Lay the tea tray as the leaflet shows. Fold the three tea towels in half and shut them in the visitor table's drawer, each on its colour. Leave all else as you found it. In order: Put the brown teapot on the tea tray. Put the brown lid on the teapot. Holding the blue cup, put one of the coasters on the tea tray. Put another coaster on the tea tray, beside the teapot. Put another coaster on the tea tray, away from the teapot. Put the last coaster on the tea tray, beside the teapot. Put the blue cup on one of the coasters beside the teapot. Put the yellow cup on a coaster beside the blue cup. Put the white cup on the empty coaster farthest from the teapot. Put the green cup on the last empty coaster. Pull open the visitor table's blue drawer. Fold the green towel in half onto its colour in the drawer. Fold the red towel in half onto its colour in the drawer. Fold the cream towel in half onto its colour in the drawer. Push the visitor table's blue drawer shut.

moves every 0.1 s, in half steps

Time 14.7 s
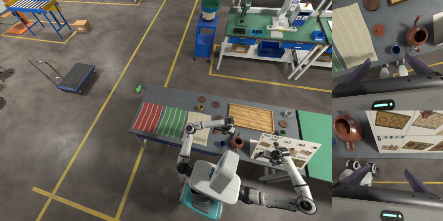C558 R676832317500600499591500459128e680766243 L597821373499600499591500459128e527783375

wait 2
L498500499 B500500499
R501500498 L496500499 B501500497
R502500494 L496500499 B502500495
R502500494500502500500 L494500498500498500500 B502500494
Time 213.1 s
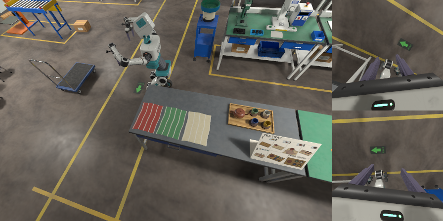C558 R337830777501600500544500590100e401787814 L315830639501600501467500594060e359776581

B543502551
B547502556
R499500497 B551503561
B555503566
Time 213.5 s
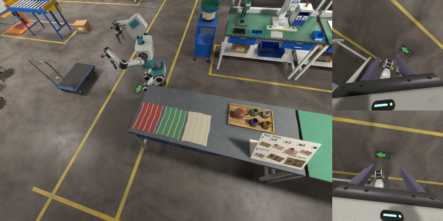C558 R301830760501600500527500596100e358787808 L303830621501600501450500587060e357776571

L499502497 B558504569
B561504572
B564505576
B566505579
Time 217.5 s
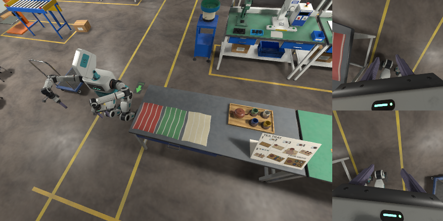C558 R178830477500600501417500556100e151788544 L312830435499600501402500480060e378776473

B561500501
B564500500
B566500500
B568500501
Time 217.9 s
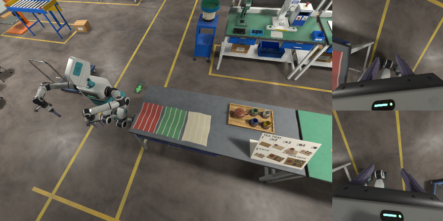C558 R170830449500600501417500556100e143788516 L303830407499600501402500480060e369776446

B570500501
B571500501
B572500501
B572500501
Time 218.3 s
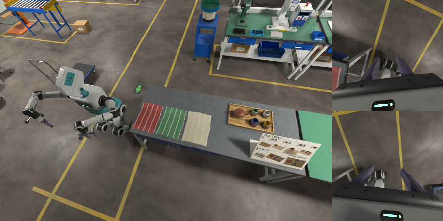C558 R161830418500600501417500556100e134788486 L295830377499600501402500480060e361776416

B572500500
B573500500
B572500501
B571500501
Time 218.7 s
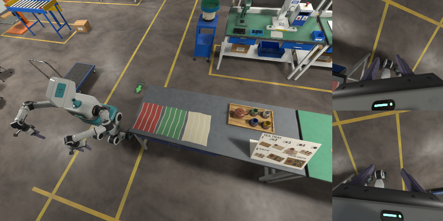C558 R152830387500600501417500556100e124788454 L285830346499600502402500480060e351776385

B570500501
L500500500 B568500501
B566500501
B563500501
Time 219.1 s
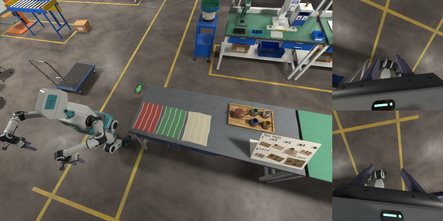C558 R144830358500600501417500555100e116788425 L277830317499600502402500479060e343776356

B561500500
B558500500
B555500501
B551500501
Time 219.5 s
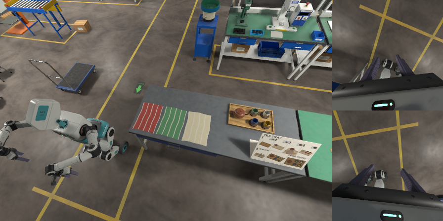C558 R136830333500600501417500555100e108788399 L270830292499600502402500479060e336776331

B547500500
B543500500
B539500501
B534500501
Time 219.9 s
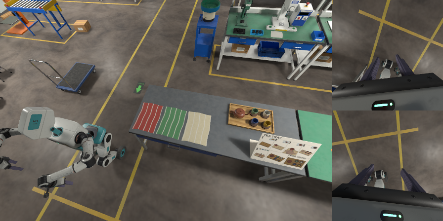C558 R131830315500600501417500555100e103788380 L265830274499600502402500479060e330776313

B530500500
B525500500
B520500500
B515500500
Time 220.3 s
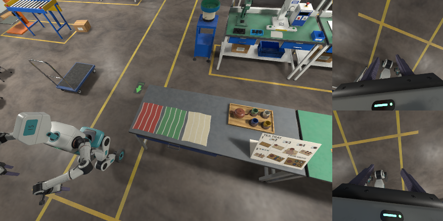C558 R128830305500600501417500555100e100788369 L262830264499600502402500479060e327776302

B510500500
hold
B502500502
B506500508
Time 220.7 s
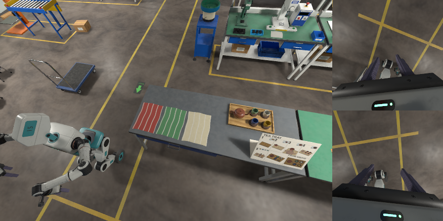C558 R128830302500600501416500555100e099788366 L262830263499600501402500478060e327776299

B513501515
B519501522
B524501528
R501500498 L502500501 B529501534
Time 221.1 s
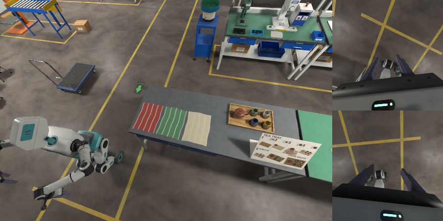C558 R133830286500600500412500548100e099788350 L269830257499600501404500471060e330776298

B534501541
B540501547
B544502552
B548503557
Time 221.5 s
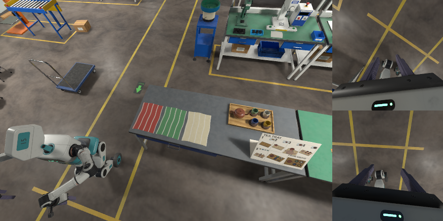C558 R145830254500600501406500535100e101787315 L284830246499600501410500457060e338776296

R503500499 B552503563
B556503567
B559504570
L502502501 B561504573
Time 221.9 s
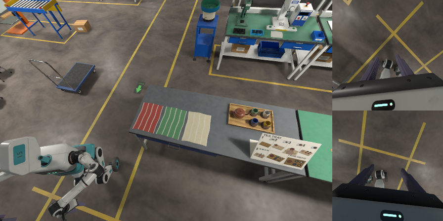C558 R170830214500600501401500514100e114787265 L308830235499600501421500439060e349776296

B564505577
L502500501 B566505579
B567505581
B568505582
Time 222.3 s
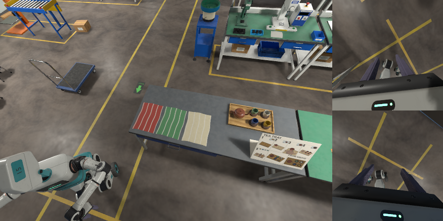C558 R209830174500600501401500489100e141787211 L337830229499600501438500421060e362776298

B568505582
B568505582
B568505581
B567505580
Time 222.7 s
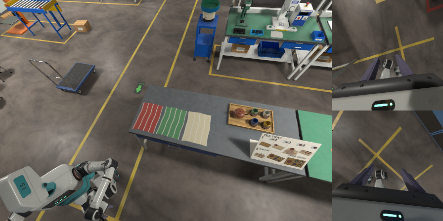C558 R257830145500600501407500464100e183787164 L368830231498600500460500408060e375776304

B566505579
B564505576
B561504573
B558504570
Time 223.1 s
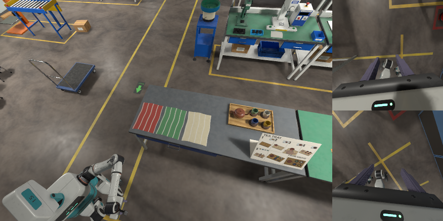C558 R308830130499600501417500444100e232787131 L396830239498600500482500402060e385776312

B555503566
L500500500 B551503561
B547502557
B543502552
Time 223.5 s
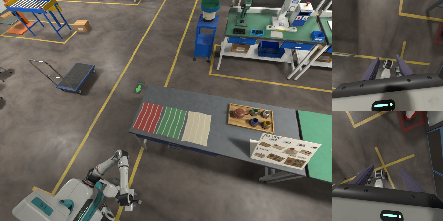C558 R349830127499600501429500429100e277787113 L415830250498600500501500400060e392776320

B538502546
R498500499 B533501539
B528500533
L499500497 B523500527
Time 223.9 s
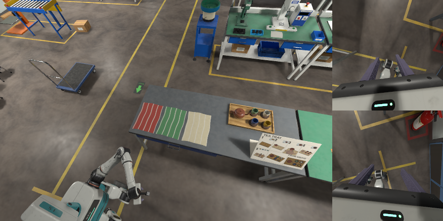C558 R375830129499600500438500422100e307787106 L426830259498600499513500401060e395776326

B517501521
B511501514
R496498499 L498498499 B506500507
hold
